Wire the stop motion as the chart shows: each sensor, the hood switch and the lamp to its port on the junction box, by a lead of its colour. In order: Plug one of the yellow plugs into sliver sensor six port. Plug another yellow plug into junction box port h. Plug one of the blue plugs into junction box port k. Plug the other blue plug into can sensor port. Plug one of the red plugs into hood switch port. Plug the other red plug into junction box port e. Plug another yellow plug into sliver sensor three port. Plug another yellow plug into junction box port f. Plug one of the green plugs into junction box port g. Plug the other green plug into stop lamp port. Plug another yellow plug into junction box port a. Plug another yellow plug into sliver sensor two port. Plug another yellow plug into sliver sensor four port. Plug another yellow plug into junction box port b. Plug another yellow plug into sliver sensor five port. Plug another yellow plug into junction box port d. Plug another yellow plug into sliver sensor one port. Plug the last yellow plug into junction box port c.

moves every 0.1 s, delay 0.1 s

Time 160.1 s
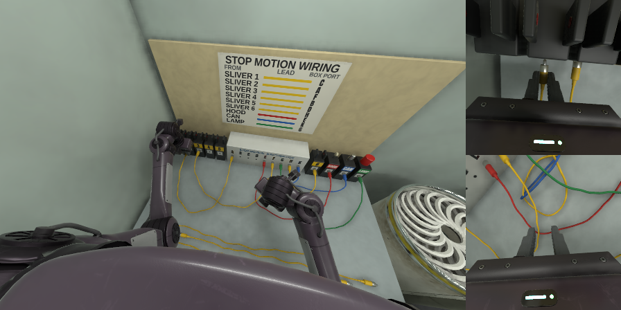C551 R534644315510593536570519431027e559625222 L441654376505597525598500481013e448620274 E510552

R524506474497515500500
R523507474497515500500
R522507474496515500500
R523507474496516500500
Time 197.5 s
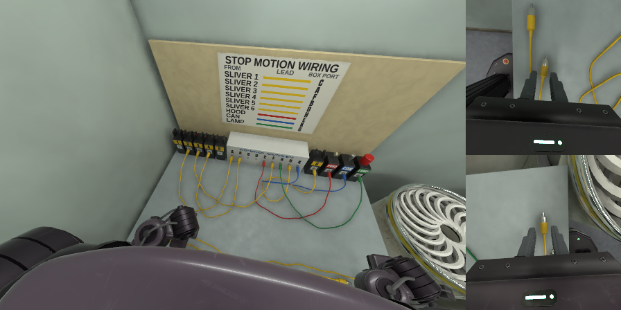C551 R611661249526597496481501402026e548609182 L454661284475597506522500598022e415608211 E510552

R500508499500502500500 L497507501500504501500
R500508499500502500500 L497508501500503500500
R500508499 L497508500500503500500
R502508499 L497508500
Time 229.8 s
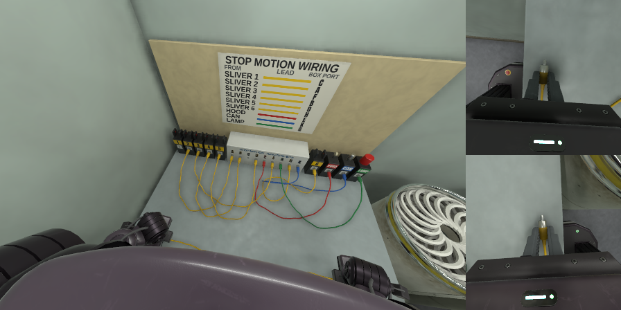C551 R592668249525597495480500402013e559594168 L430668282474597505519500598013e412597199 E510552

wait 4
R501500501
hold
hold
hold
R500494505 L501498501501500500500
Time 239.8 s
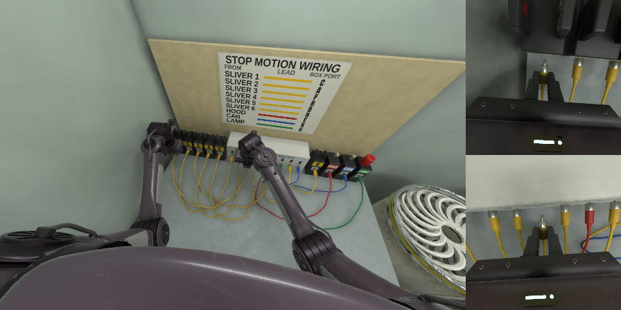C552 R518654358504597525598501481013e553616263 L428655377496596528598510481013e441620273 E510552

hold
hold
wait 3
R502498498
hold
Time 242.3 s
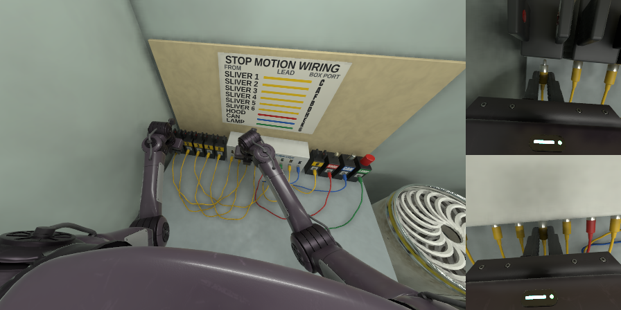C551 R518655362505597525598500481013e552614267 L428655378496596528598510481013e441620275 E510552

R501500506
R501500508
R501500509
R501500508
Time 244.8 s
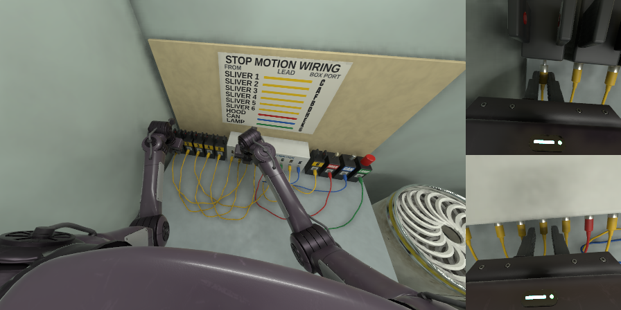C552 R518651361505597525598500481027e551614266 L428655378496596527598510481013e441620275 E510552

R502481471502503500500
R505487466502504499500
R514492468503505499500
R524495473503505499500
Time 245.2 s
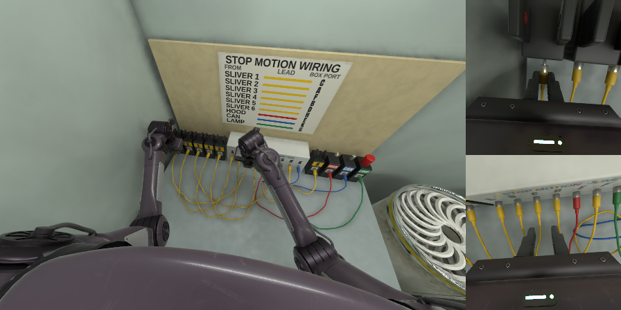C552 R518643350506596528597500476027e554619258 L428655378496596527598510481013e441620275 E510552

R529495475503504498500
R530494474503504498533e518506475
R529495474504504498500
R527496475504504498500
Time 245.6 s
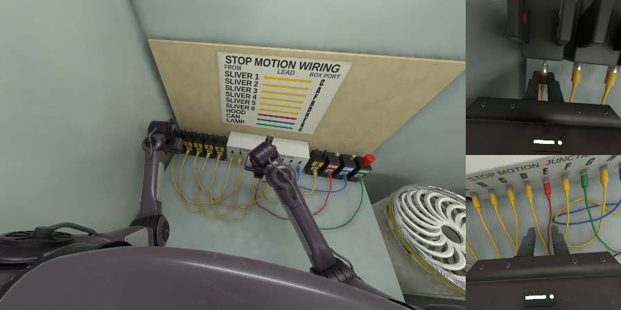C552 R528641340510594532596500471027e563622246 L428655378496596527598510481013e441619275 E510552

R528496475503505499500
R529495475503505499500
R529495475503504498500
R529495475503504498500e518496471
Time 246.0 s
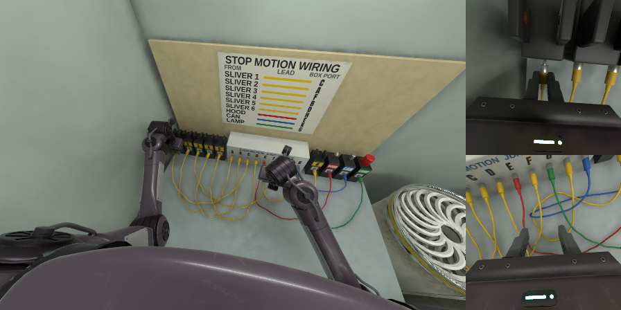C551 R542639327515592537593500463058e573623233 L428655378496596527598510481013e441620275 E510552

R528495474504505498500
R528496474504504498500
R528496474503504498500
R528496475503505499500
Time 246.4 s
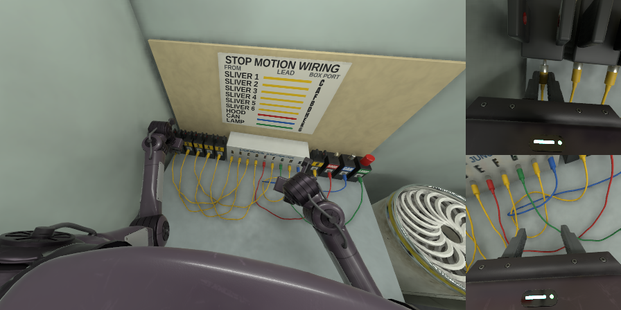C551 R554637316520589541591500458060e583620219 L428655378496596527598510481013e441620275 E510552

R528496475504505499500e515484464
R527496475504504498500
R521496480503503498500e508485473
R514497487502502499500e485499481
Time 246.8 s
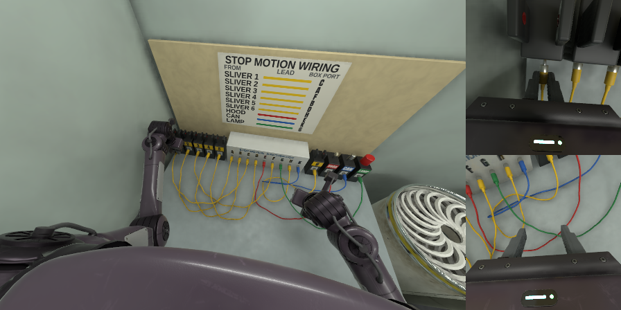C551 R567635306524586545588500452060e590612202 L428655379496596527598510481013e440619275 E510552

R507499493
Re491504499
hold
hold
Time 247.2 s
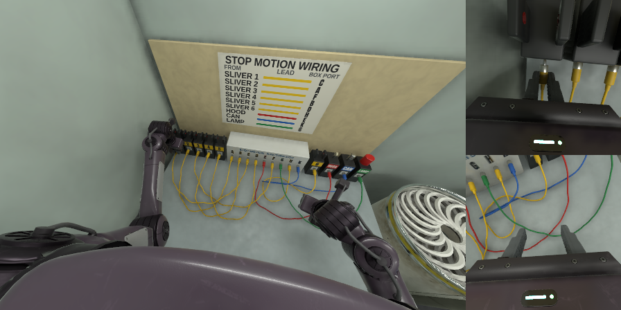C551 R570634302526585546587501450060e586611196 L428655379496596527598510481013e441619276 E510552

L500498499
L499498500
R500499498
hold
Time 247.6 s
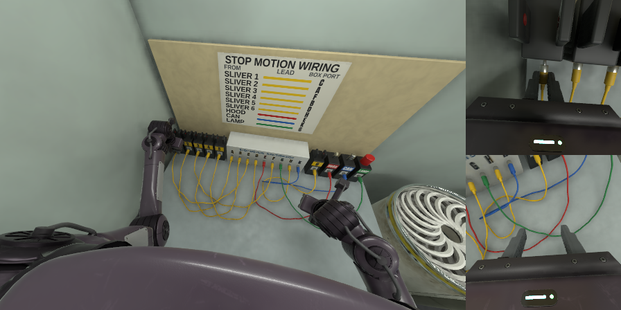C551 R570634302526585546587501450060e585611196 L428655379496596527598510481013e440619276 E510552

L500499499
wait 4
L501499500
L501499501
L501499503
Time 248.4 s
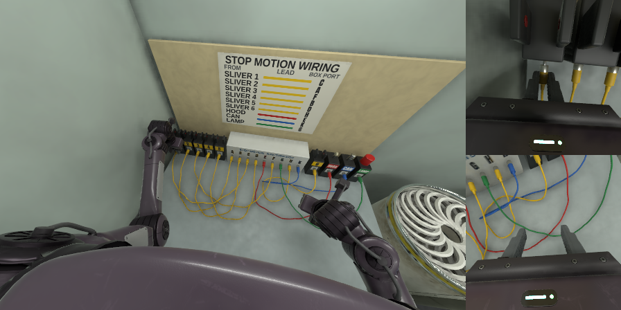C551 R570634302526585546587500450060e585611196 L428655379496596527598510481013e440619276 E510552

L502499504
L502499505
L502499506
L502499507
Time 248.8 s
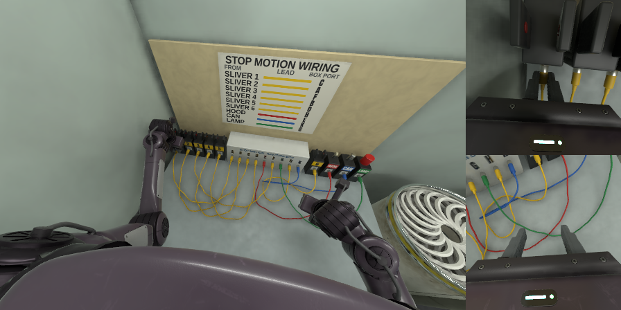C551 R571634302526585546587501450060e585612197 L428655381496596526598510481013e440619278 E510552

L502499508
L502499509502501500500
L502499508
hold
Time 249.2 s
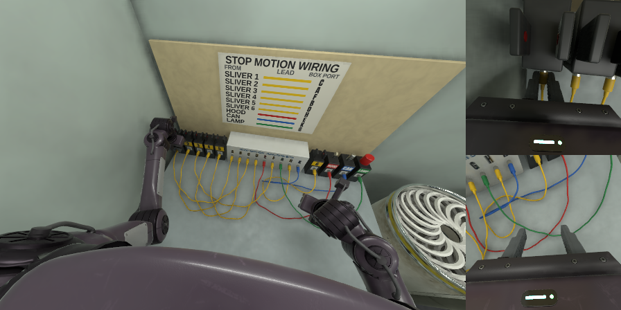C551 R571634303526585546587501450060e585612197 L428655382496596526598510481013e440618280 E510552

hold
L501499505
L501499503
L501499501
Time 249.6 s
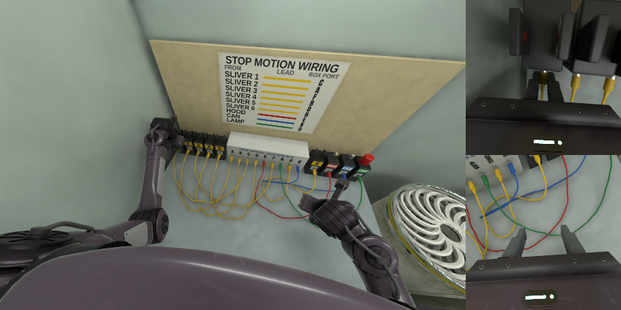C551 R571634303526585546587501450060e585612198 L429655383496596526598510480013e440618281 E510552

L501499500
L501499498
L501499496
hold
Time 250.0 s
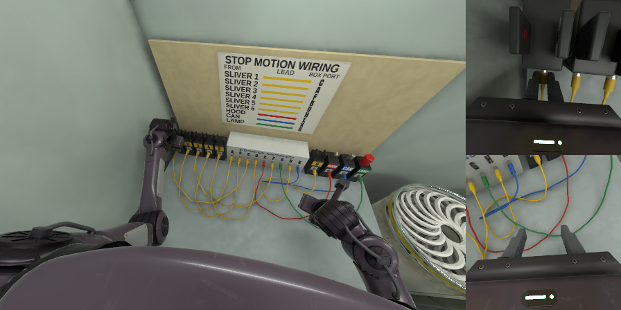C551 R571634303526585546587500450060e585612197 L428655382496596527598510480013e440618278 E510552

hold
hold
hold
L501499495
hold
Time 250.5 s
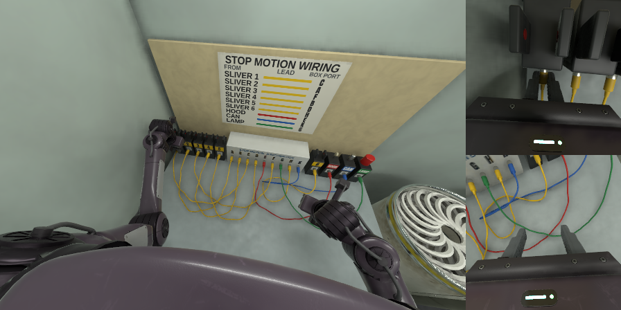C552 R570634302526585546587500450060e586611195 L428655381496596528598510480013e440619277 E510552

hold
L500499495499500500515
L500499495499500500514
hold
hold
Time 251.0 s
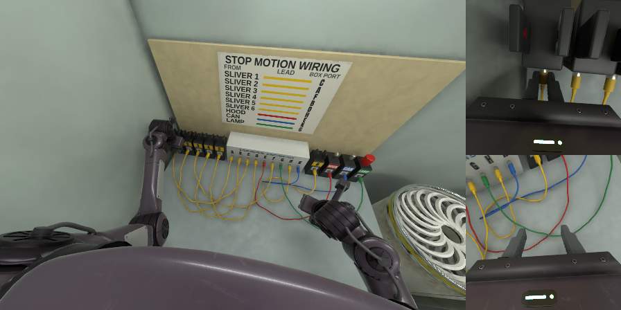C552 R570634302526585546587500450060e586611195 L428655381496596528598510481015e440619276 E510552

hold
hold
hold
L500499499
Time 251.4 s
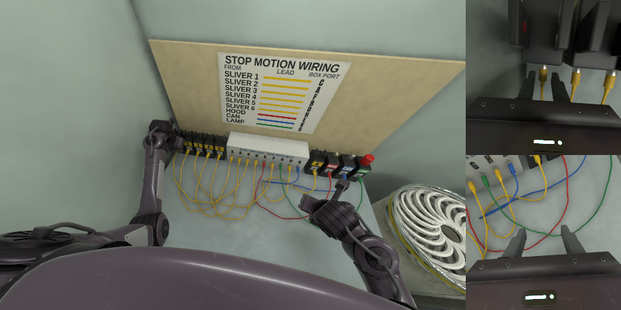C551 R570634302526585546587500450060e585611196 L428655381496596528598510480027e440619277 E510552

Le495497504
L500495497502500500500
L500489495504500499500
L502483492507500498500
